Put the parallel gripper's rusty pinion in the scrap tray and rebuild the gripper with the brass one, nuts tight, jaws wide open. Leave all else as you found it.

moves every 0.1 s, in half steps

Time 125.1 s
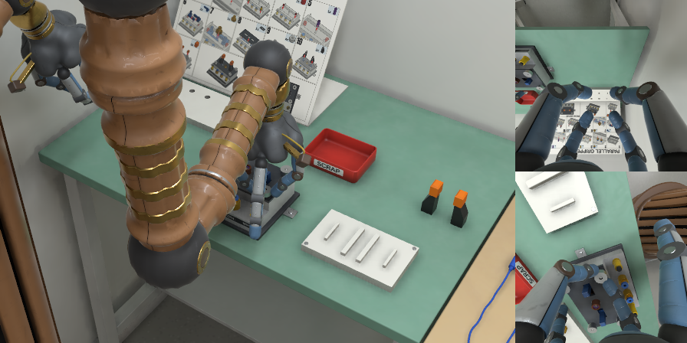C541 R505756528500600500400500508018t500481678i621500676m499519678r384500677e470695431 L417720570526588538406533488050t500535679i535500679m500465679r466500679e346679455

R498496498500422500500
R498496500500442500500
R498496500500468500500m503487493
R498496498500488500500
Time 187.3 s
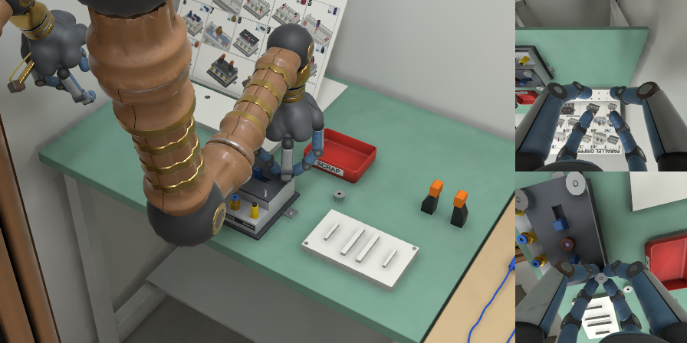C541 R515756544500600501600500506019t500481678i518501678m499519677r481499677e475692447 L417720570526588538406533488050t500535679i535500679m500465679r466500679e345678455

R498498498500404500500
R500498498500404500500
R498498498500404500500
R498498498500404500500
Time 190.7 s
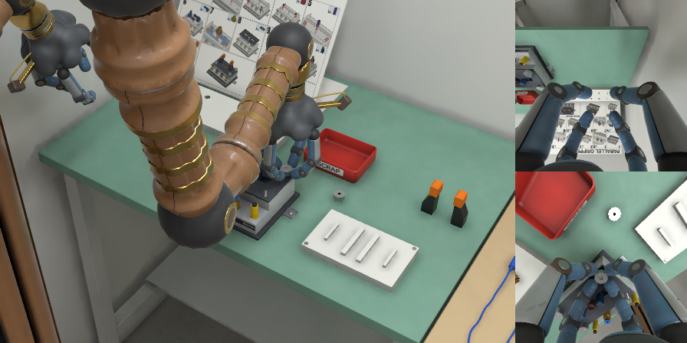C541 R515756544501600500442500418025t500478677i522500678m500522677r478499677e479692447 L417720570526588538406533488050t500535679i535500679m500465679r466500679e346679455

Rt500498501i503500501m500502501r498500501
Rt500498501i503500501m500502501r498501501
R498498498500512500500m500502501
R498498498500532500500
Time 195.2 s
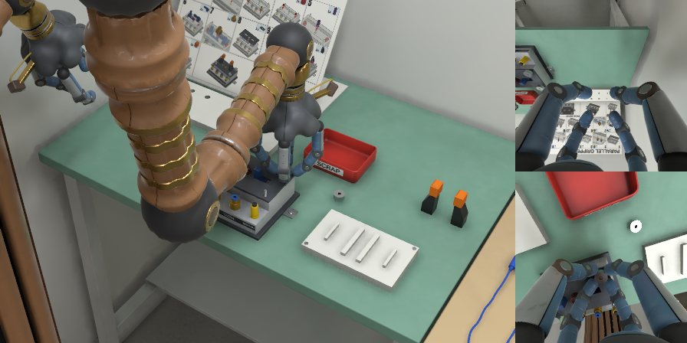C541 R515756544501600500486500401022t500479679i521500679m500521679r479500679e473691449 L417720570526588538406533488050t500535679i535500679m500465679r466500679e345678455

Rt500502499i495500498m500495498r504500498
Rt500505497i490500494m500490494r508500495
Rt500507495i488500492m500488492r510500493
Ri489500493m500489494
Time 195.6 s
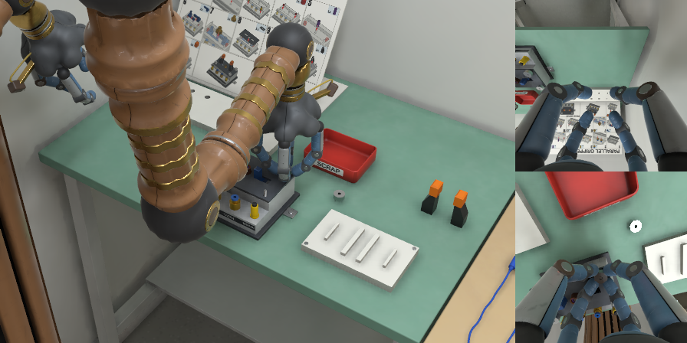C541 R515756544501600500486500401019t500480678i519500678m499519678r481500678e473691449 L417720570526588538406533488050t500535679i535500679m500465679r466500679e346678455

hold
Rm501490495
hold
R500496498502496500500
R500496498500476500500
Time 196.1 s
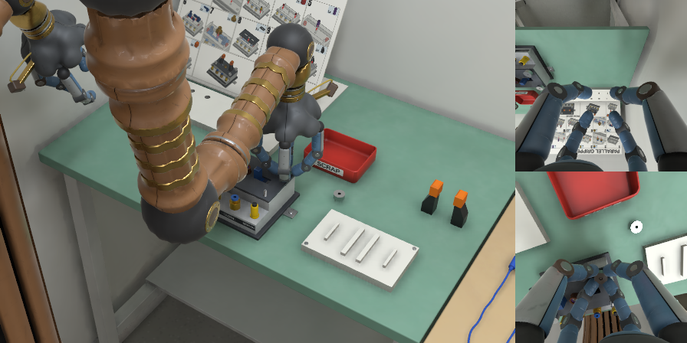C541 R515756544500600500490500401019t500480677i519500678m499519678r481500677e473691449 L417720570526588538406533488050t500535679i535500679m500465679r466500679e346678455

R498496498500454498500
R498496500500430500500i489501495m501489494r510500495
R498496498500412500500t500509495i486500492m501486492r513500493
R498496498500404500500i485500492m501485491r514500493
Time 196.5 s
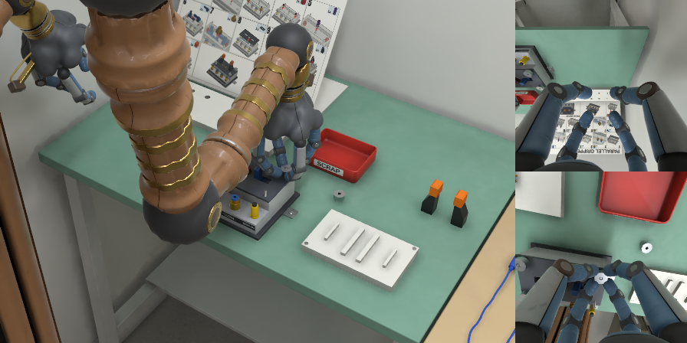C541 R515756544501600500545500411018t500481677i519500678m499518678r481500677e473691448 L417720570526588538406533488050t500535679i535500679m500465679r466500679e346678455

R498496498500404500500
R498496498500404500500t500509495
R498496498500404500500
R498496498500404500500
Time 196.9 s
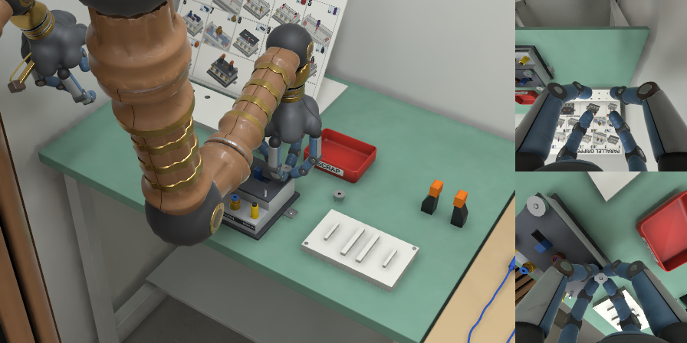C541 R515756544501600501593499464018t500481677i519500678m499518678r481500677e474692448 L417720570526588538406533488050t500535679i535500679m500465679r466500679e345678455

R498496498500404500500
R500496498500404500500
R498496498500404500500
R498496498500404500500
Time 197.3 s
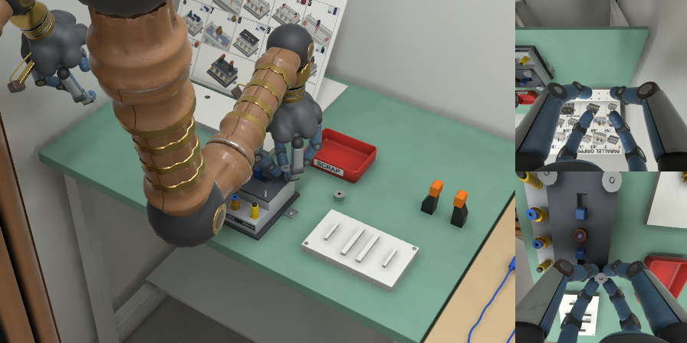C541 R515756544501600501596499528018t500481677i519500678m499518678r481500677e475692447 L417720570526588538406533488050t500535679i535500679m500465679r466500679e345678455

R498496498498404500500
R500496498498404500500
R500496498500404500500m502485491
R500496498500404500500
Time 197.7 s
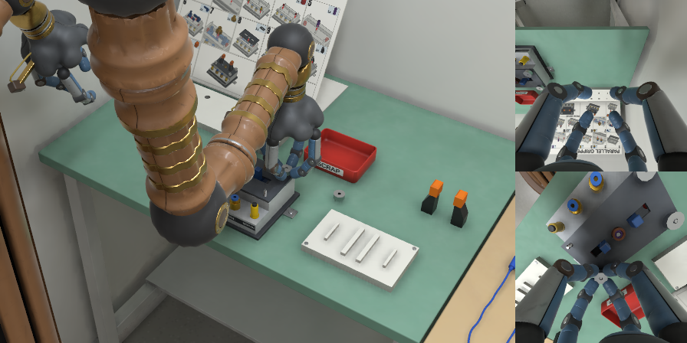C541 R515756544500600501544499590018t500481677i519500678m499518677r481500677e476692447 L417720570526588538406533488050t500535679i535500679m500465679r466500679e345678455

R498496498500404500500
R500496498500404500500
R500496498500404500500
R500496498500404500500
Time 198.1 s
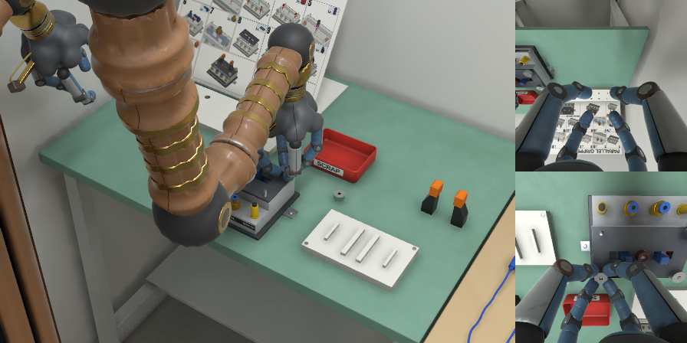C541 R515756544499600500472500596018t500481677i519500678m500518677r481500677e477691447 L417720570526588538406533488050t500535679i535500679m500465679r466500679e345678455

R500496498500404500500
R500496498500404500500
R500496498500404498500
R498496498500404498500
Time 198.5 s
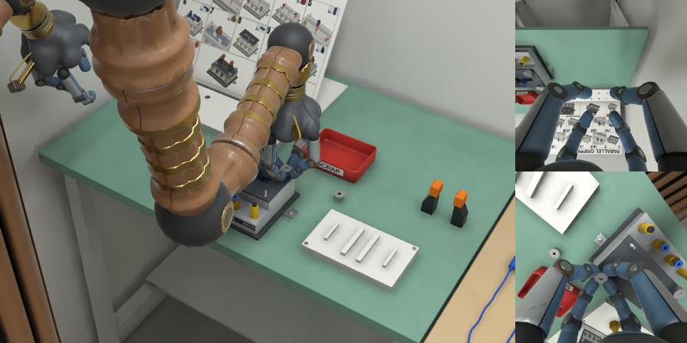C541 R515756544500600500420500560018t500481677i519500678m500518677r481500677e478691447 L417720570526588538406533488050t500535679i535500679m500465679r466500679e345678455

R500496498500406500500
R500496498500406500500
R500496498500404500500
R498496498500404498500
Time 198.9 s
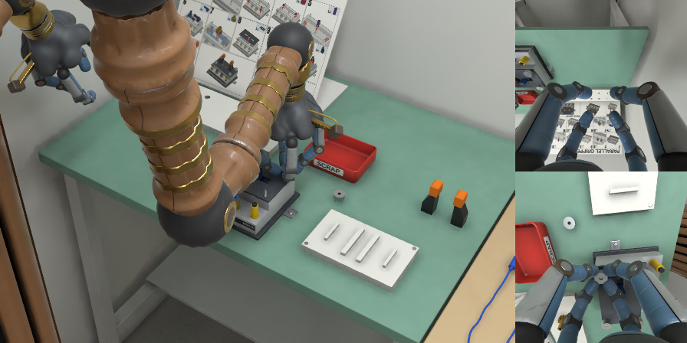C541 R515756544500600499402500482018t500481677i519500678m500518677r481500677e478691447 L417720570526588538406533488050t500535679i535500679m500465679r466500679e346678455

R500496498500404500500i485501491m503485492r514499492
R500496498500404500500
R500496498500418500500
R500496498500438500500e494500501
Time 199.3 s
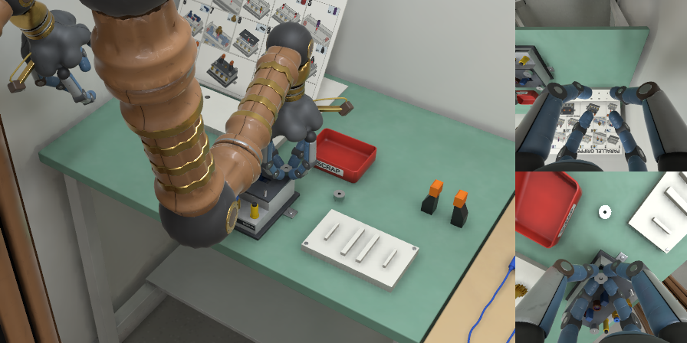C541 R515756544500600499434500425018t500481677i519500678m500519678r481500677e479691447 L417720570526588538406533488050t500535679i535500679m500465679r466500679e346678455

R500496498502462500500
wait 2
Rt500508496i486501493m502487493r512498493
Rt500504498i494501497m501494497r506499497
Rt500499500i501500500m500501500r499500500
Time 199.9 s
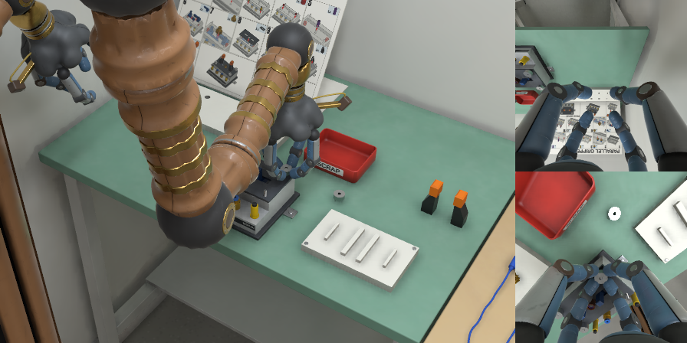C541 R515756544500600500442500418019t500480677i519500678m500519678r481500678e478692447 L417720570526588538406533488050t500535679i535500679m500465679r466500679e346678455

Rt500499500
Rt500498500i501500500m500501500r499500500
Rt500498499i502500499m500501499r498500499
Rm500501499
Rt500499500m500501499
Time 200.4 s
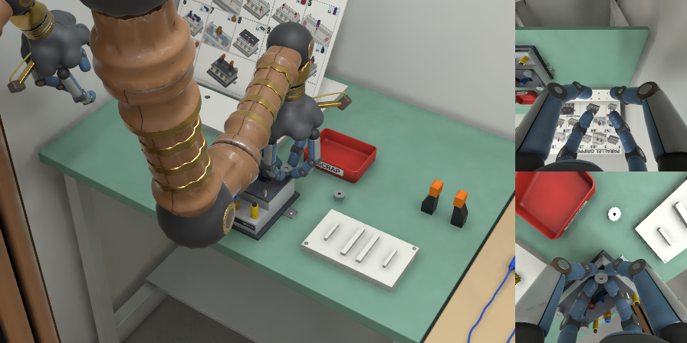C541 R515756544501600500442500418025t500477677i522500677m500522677r478500677e478692447 L417720570526588538406533488050t500535679i535500679m500465679r466500679e346678455

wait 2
Rt500499501i502500501m500502501r498500501
R498500498500514500500t500498501i503500501m500503501r497500501
R498500498500536500500t500498501
R500498498500562500500t500498501i502500501m500502501r498500501
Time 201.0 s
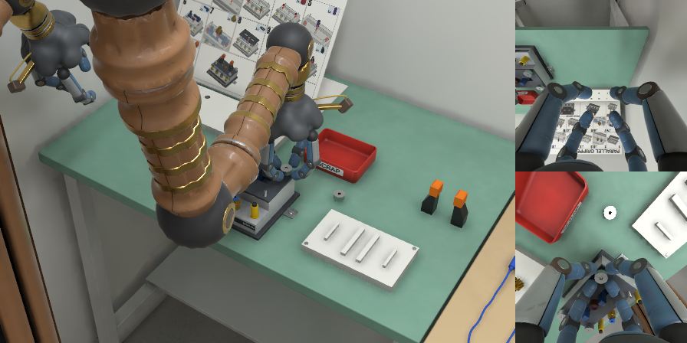C541 R515756544500600500432500427029t500476678i525500678m500524678r475500678e478692447 L417720570526588538406533488050t500535679i535500679m500465679r466500679e346678455

R500498498500584500500
R498498500500592500500
R498498500500596500500
R498498498500596500500
